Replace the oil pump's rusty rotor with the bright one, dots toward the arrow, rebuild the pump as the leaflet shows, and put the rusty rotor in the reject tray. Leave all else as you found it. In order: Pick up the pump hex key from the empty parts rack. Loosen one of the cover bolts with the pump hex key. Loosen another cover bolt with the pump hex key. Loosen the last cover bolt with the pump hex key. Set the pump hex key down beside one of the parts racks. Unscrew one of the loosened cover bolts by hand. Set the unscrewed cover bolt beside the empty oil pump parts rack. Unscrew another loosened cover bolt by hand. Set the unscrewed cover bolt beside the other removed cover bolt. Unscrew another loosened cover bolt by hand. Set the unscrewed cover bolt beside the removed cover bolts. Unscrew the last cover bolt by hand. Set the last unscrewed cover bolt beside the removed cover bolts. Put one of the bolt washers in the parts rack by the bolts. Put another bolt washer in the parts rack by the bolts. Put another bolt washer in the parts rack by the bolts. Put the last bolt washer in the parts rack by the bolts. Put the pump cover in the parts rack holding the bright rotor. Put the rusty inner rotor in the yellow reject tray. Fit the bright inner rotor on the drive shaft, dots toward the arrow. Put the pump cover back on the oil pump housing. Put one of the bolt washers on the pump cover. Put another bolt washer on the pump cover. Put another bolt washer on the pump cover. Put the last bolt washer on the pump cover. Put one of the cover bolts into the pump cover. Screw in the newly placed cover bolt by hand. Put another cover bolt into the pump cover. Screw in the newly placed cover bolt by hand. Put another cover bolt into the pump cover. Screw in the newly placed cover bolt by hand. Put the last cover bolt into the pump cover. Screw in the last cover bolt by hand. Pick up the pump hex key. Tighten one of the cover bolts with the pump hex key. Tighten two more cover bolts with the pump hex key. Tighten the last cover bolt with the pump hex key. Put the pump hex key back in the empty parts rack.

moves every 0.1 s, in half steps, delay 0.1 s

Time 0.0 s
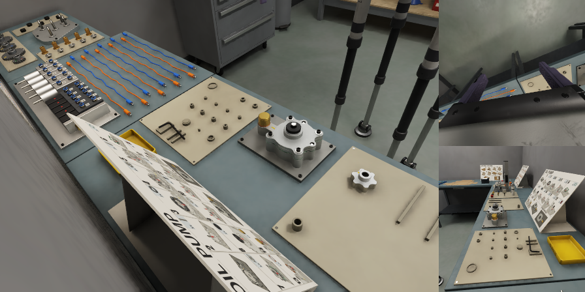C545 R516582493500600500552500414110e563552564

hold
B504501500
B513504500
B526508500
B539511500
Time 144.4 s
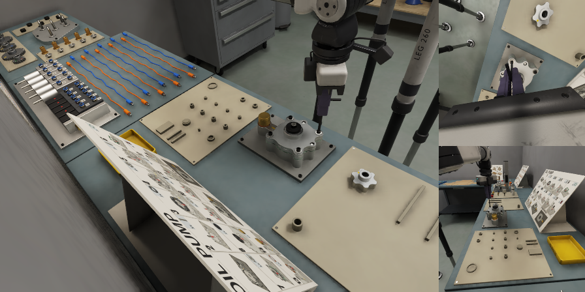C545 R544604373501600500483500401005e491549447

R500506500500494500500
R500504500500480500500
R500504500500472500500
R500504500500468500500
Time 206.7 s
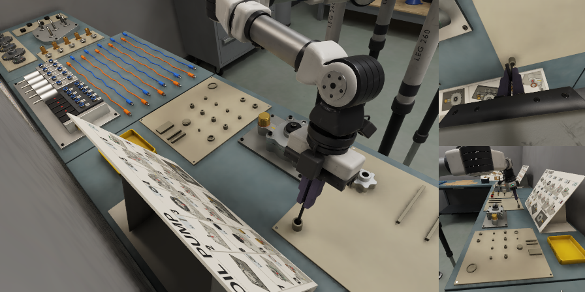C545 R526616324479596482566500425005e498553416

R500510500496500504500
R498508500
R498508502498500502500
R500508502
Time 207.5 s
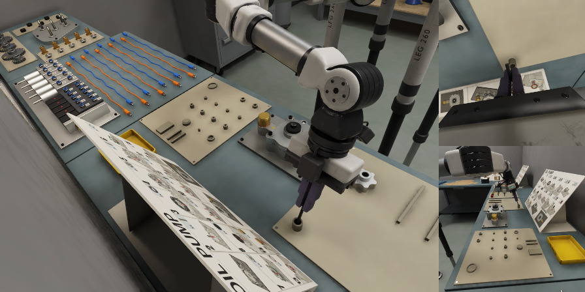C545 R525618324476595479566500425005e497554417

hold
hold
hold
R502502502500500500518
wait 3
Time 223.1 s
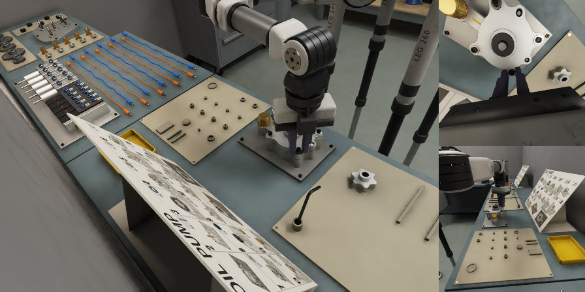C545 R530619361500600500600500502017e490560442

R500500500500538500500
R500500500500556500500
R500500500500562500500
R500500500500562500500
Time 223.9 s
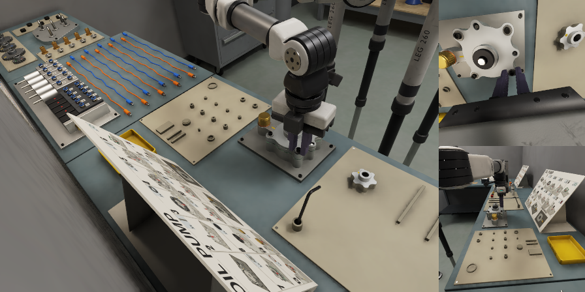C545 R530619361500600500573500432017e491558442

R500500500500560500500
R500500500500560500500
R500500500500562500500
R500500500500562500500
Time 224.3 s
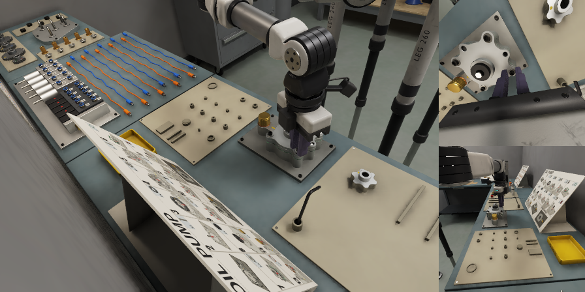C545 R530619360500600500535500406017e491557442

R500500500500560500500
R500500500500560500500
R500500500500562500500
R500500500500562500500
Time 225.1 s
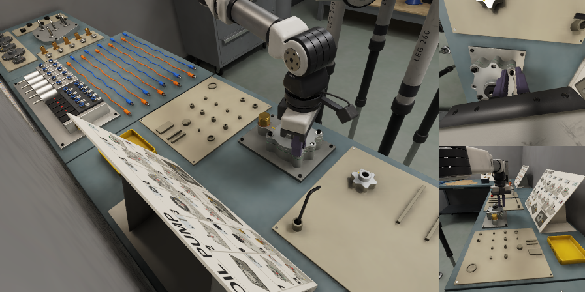C545 R530619360500600501446501416017e491553442

R500500500500560500500
R500500500500560500500
R500500500500562500500
R500500500500562500500
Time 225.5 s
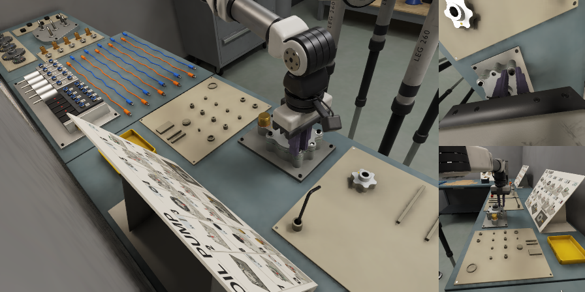C545 R530619360501600500414501449017e491551442

R500500500500562500500
R500500500500560500500
R500498500500546500500
R500498500500522500500
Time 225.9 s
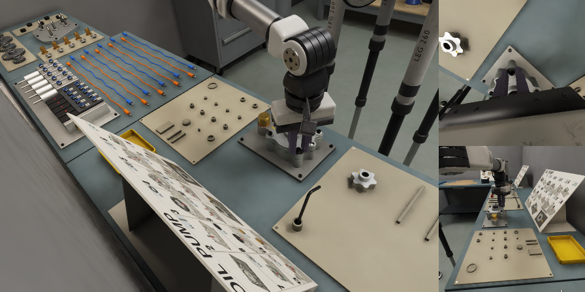C545 R530619360501600500400501492017e492549442

hold
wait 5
R502500500500500500495
hold
hold
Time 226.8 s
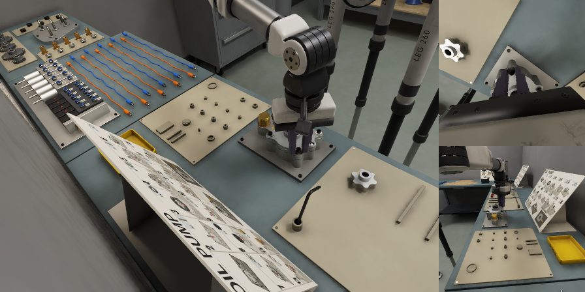C545 R530619360501600500400501497017e492549442

hold
R500500500500500500497
hold
R500500500500500500497
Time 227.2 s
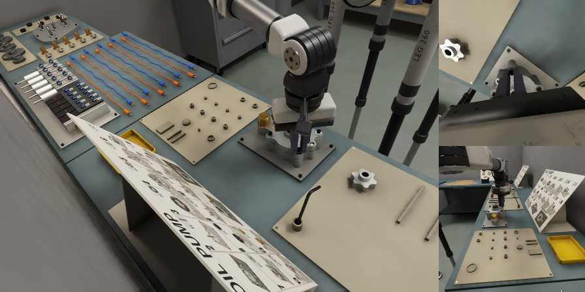C545 R530619360501600500400501497009e492549442

hold
hold
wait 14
R500500500500482500500
R500500500500450500500
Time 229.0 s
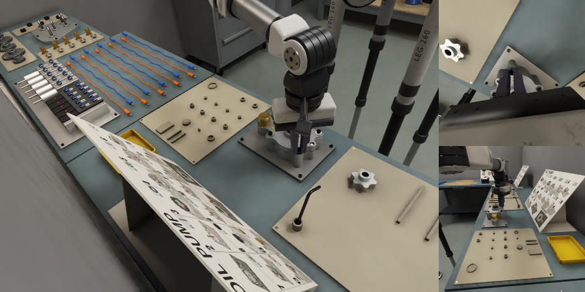C545 R530619360501600500400501496009e492549442

R500500500500430500500
R500500500500422500500
R500500500500420500500
R500500500500422500500
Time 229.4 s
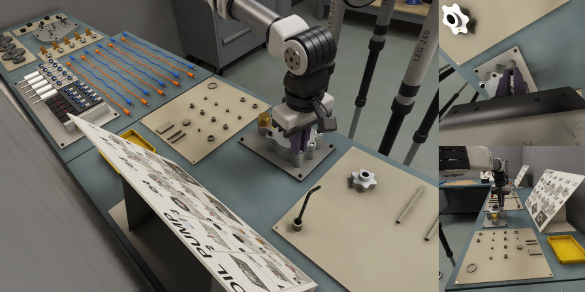C545 R530619360500600500416501446009e491550442

R500500500500422500500
R500500500500420500500
R500500500500420500500
R500500500500422500500
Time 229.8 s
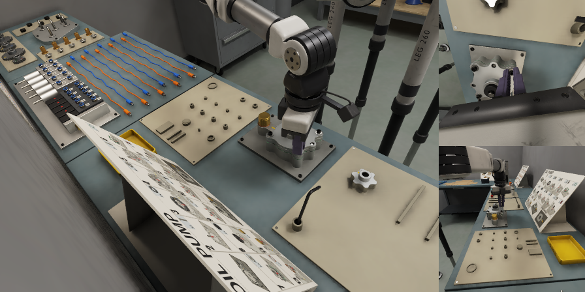C545 R530619360500600501461501408009e491552442

R500500500500422500500
R500500500500420500500
R500500500500420500500
R500500500500422500500
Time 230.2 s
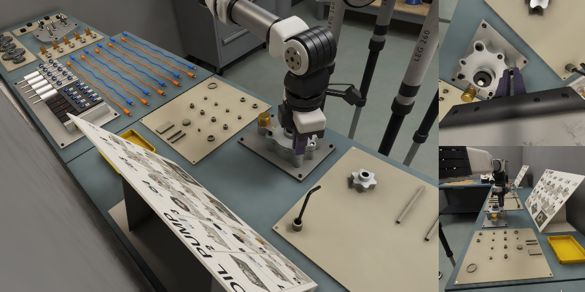C545 R530619360500600500520501402009e491554442

R500500500500422500500
R500500500500422500500
R500500500500420500500
R500500500500420500500
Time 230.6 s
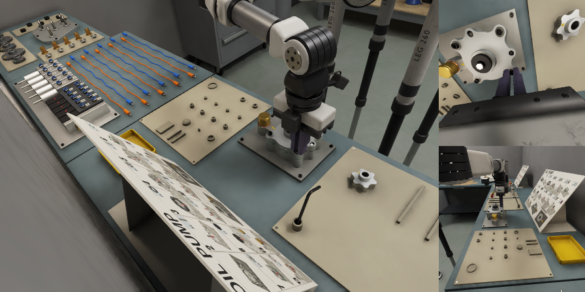C545 R530619361499600500571501430009e491555442

R500500500500422500500
R500500500500422500500
R500500500500420500500
R500500500500438500500
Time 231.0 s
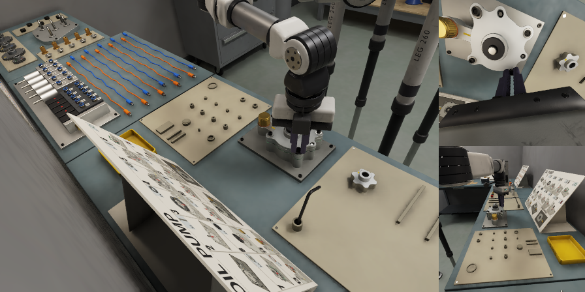C545 R530619361499600500598500482009e491557442

R500500500500470500500
hold
hold
R500500500500500500500
hold
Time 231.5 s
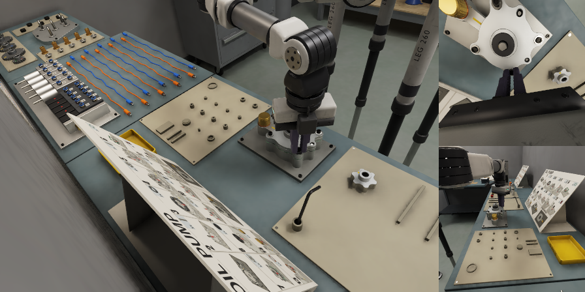C545 R530619361500600500600500503009e491557442

R500498500
hold
R500496500
R500500500
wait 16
R500500500500500500508
hold
hold
hold
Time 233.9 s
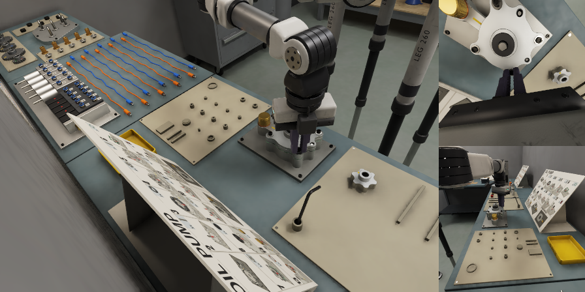C545 R530619361500600500600501503009e491557442

hold
hold
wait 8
R500500500500514500500
R500500500500538500500
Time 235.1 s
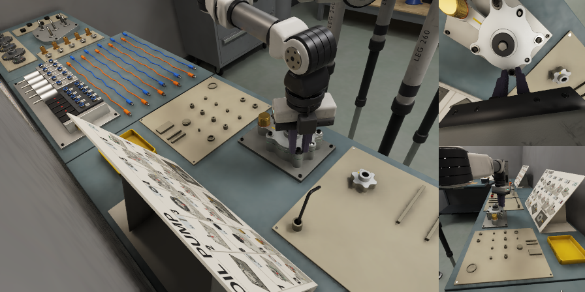C545 R530619361500600500600501503017e491557442

R500500500500556500500
R500500500500562500500
R500500500500562500500
R500500500500560500500
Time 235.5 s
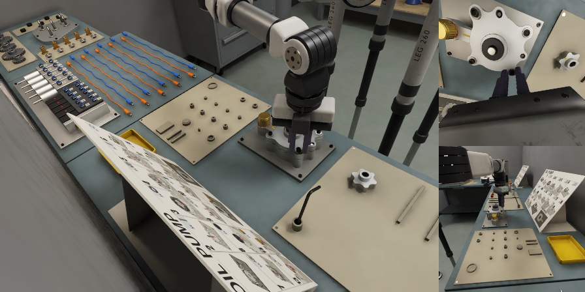C545 R530619361499600500594501467017e491556442

R500500500500560500500
R500500500500562500500
R500500500500562500500
R500500500500560500500
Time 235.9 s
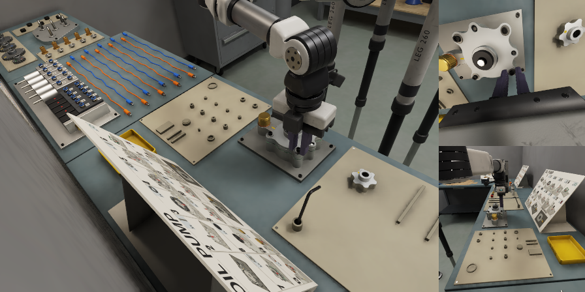C545 R530619360499600500570501428017e491554442

R500500500500560500500
R500500500500562500500
R500500500500562500500
R500500500500560500500
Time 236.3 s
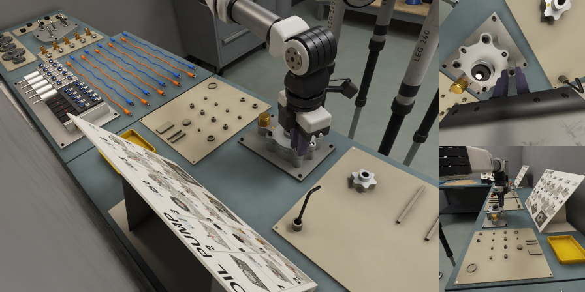C545 R530619360499600501530501405017e491553442

R500500500500560500500
R500500500500562500500
R500500500500562500500
R500500500500560500500
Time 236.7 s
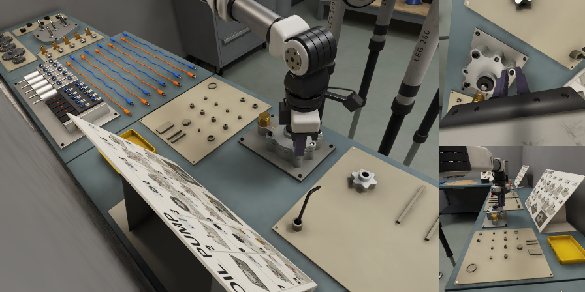C545 R530619360500600501484501401017e491551441

R500500500500560500500
R500500500500562500500
R500500500500562500500
R500500502500562500500
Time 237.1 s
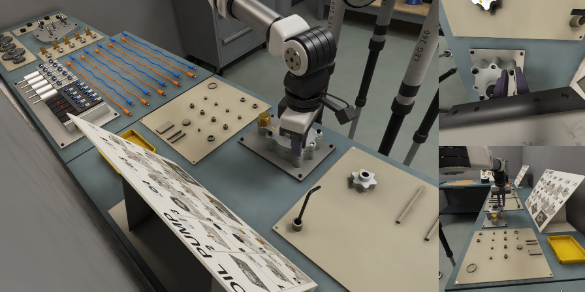C545 R530619360500600501441501419017e492549441

R500500502500560500500
R500500500500560500500
R502500500500562500500
R502500500500562500500
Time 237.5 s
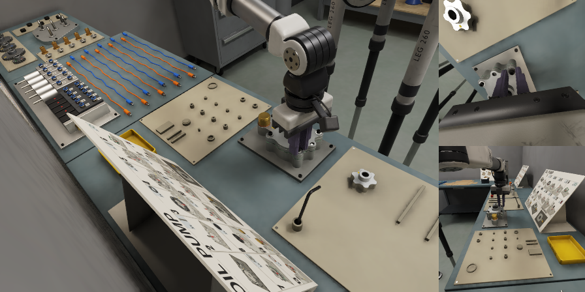C545 R530619361501600501411501454017e492547442

R500500500500560500500
R500500500500546500500
R500500500500522500500
hold
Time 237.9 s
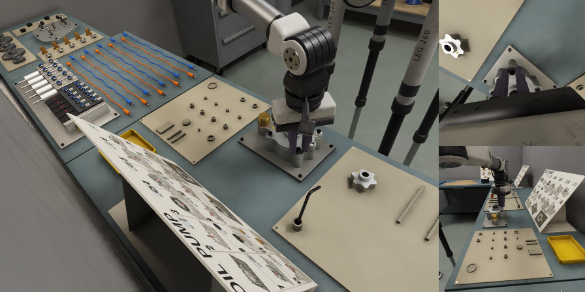C545 R530619361501600501400501494017e493545442

hold
hold
R498500498
hold
R500500500
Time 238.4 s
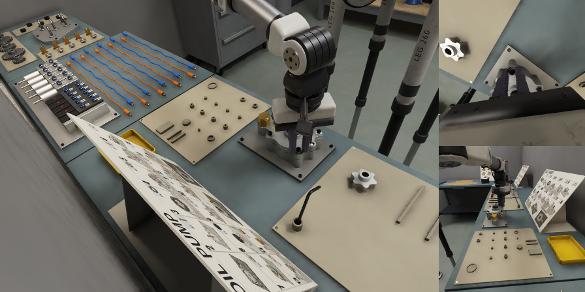C545 R530619360501600501400501497017e493545442

hold
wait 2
R500500500500502500495
hold
hold
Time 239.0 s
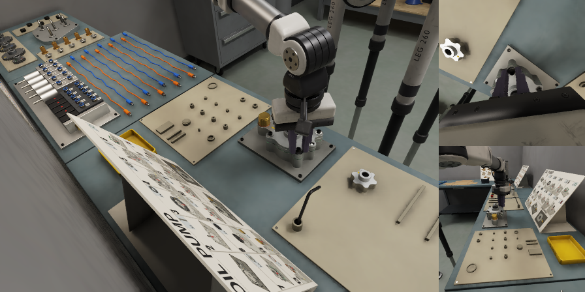C545 R530619360501600501400501497016e493545442

R500500500500500500497
hold
R500500500500500500497
hold
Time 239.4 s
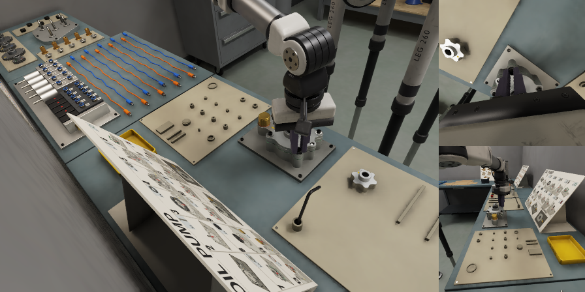C545 R530619360501600501400501497009e493545442

hold
hold
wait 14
R500500500500482500500
R500500500500450500500
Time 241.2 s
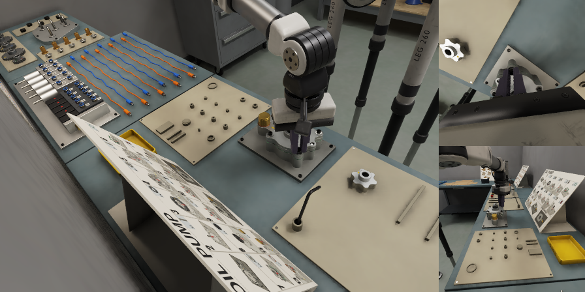C545 R530619360501600501400501496009e493545442

R500500500500428500500
R500500500500420500500
R500500500500420500500
R500500500500422500500
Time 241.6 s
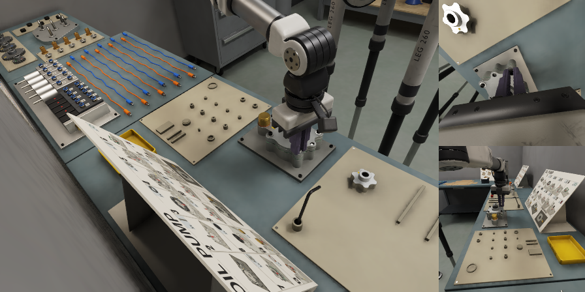C545 R530619360500600501416501445009e492547441

R500500500500422500500
R500500500500420500500
R500500500500420500500
R500500500500422500500
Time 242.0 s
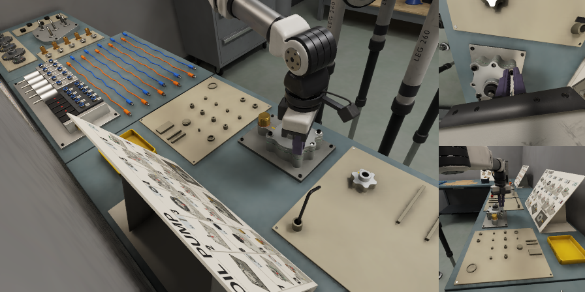C545 R530619360500600501462501408009e492549441

R500500500500422500500
R500500500500420498500
R500500500500420498500
R500500500500422500500
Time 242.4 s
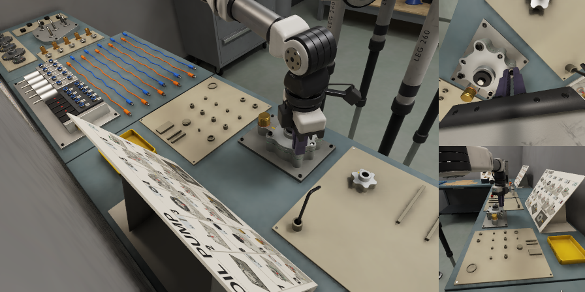C545 R530619360500600501520501402009e491551442

R500500500500422500500
R500500500500422500500
R500500500500420500500
R500500500500420500500
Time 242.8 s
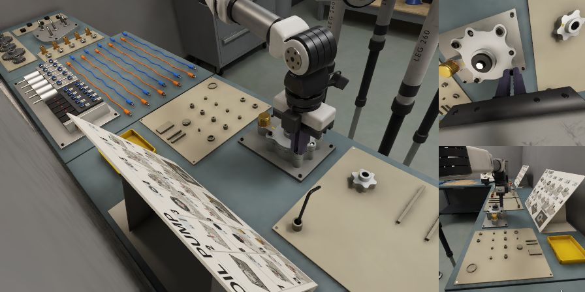C545 R530619360499600500571501430009e491553442

R500500500500422500500
R502500500500422500500
R502500500500420500500
R500500500500438500500
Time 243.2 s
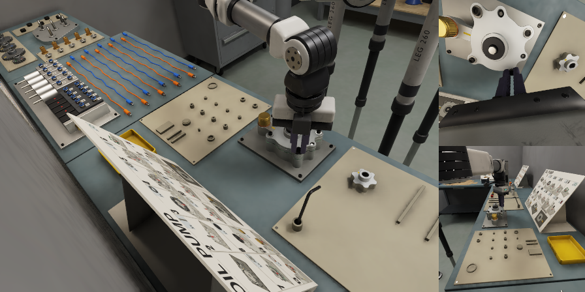C545 R530619361499600500598501483009e491555442

R500500500500470500500
hold
hold
R500500500500500500500
hold
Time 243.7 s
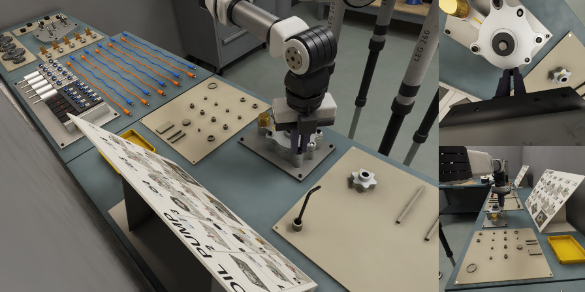C545 R530619361499600500600501504009e491555442

R500498500
hold
R500500500
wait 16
R500500500500500500508
hold
hold
hold
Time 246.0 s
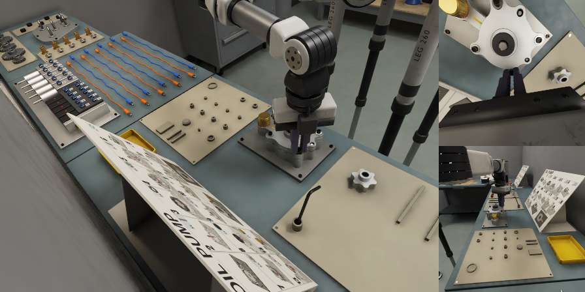C545 R530619361499600500600501504013e491555442

hold
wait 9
R500500500500506500500
R500500500500528500500
R500500500500550500500
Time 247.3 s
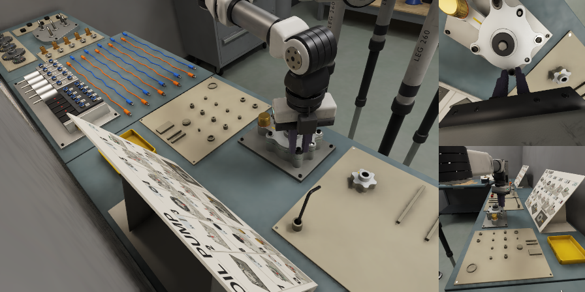C545 R530619361499600500600501502017e491555442

R500500500500560500500
R500500500500562500500
R500500500500562500500
R500500502500562500500
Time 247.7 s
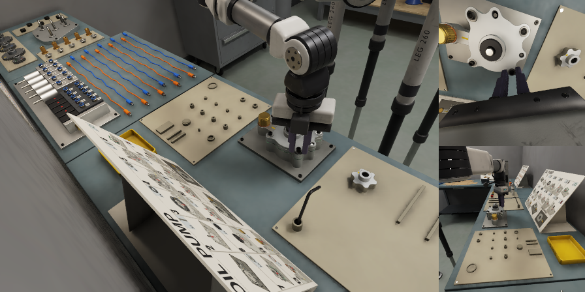C545 R530619360499600500592501461017e491554442

R500500502500560500500
R500500500500560500500
R500500500500562500500
R500500500500562500500
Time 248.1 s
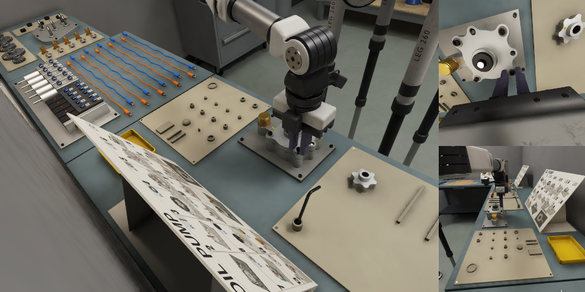C545 R530619361499600501565501424017e491552442

R500500500500560500500
R500500500500560500500
R500500500500562500500
R500500500500562500500
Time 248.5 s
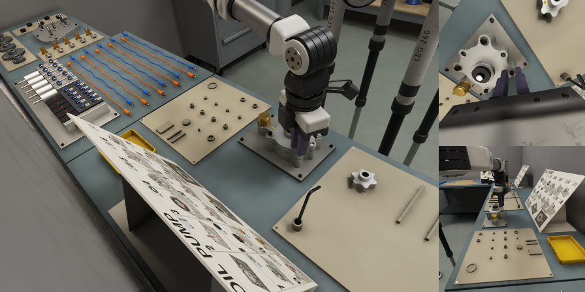C545 R530619361500600501524501403017e492550442

R500500500500560500500
R500500500500560500500
R500500500500562500500
R500500500500562500500
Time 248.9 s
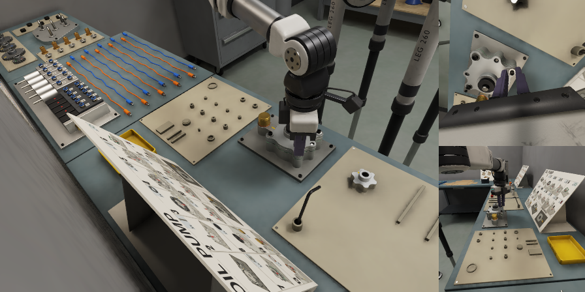C545 R530619361500600501478501402017e492548441

R500500500500560500500
R500500500500560500500
R500500500500562500500
R500500500500562500500
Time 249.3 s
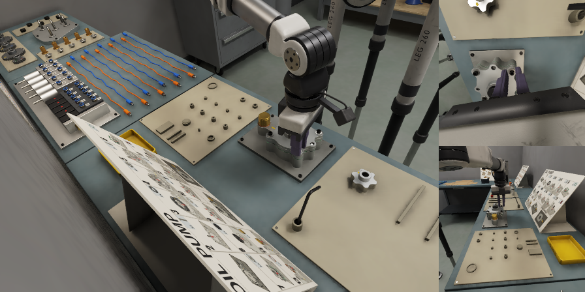C545 R530619360501600501437501423017e492546441

R500500498500562500500
R500500498500560500500
R500498500500560500500
R500498502500562500500
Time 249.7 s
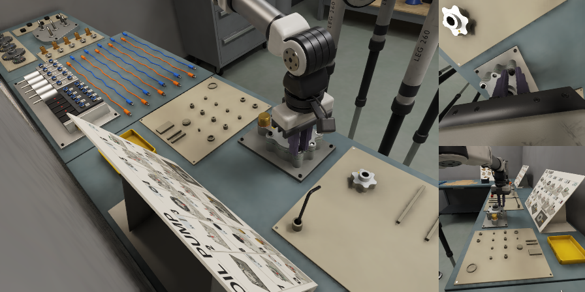C545 R530619360501600501409501459017e493544441

R500500502500556500500
R500502500500532500500
hold
hold
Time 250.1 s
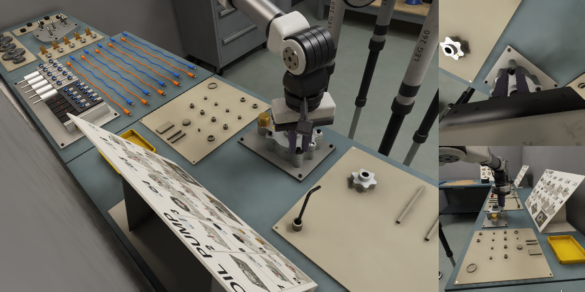C545 R530619361501600500400501496017e493542442

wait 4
R500500500500500500495
hold
hold
hold
R500500500500500500495
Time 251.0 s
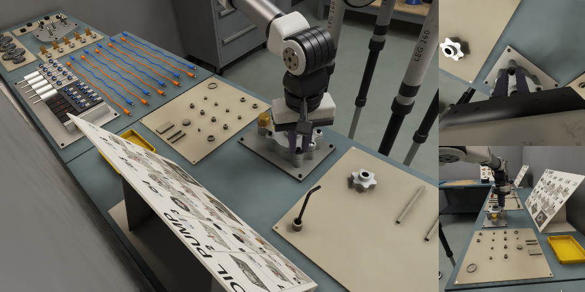C545 R530619360501600500400501496014e493542441

R500500500500500500497
R500500500500500500497
hold
hold
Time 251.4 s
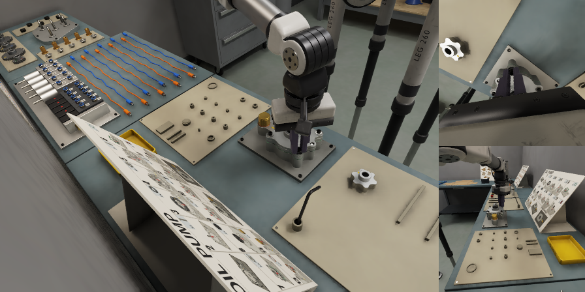C545 R530619360501600500400501496009e493542441

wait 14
R500500500500494500500
R500500500500464500500
R500498500500436500500
R500498500500424500500
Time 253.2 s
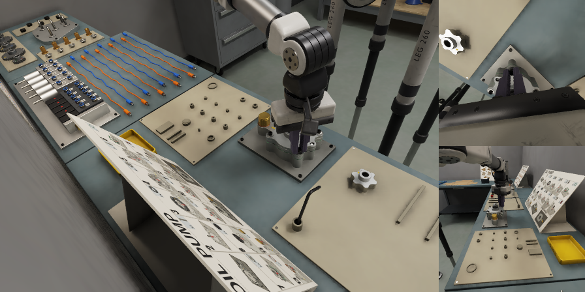C545 R530619360501600501402501478009e493542441

R500498500500420500500
R500500500500420500500
R500500500500422500500
R500500500500422500500
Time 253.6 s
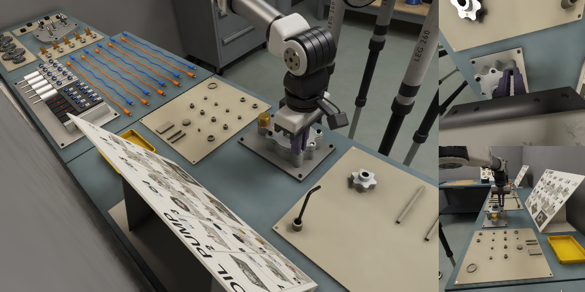C545 R530619360500600501432501427009e493545441

R500500500500420500500
R500500500500420500500
R500500500500422500500
R500500500500422500500
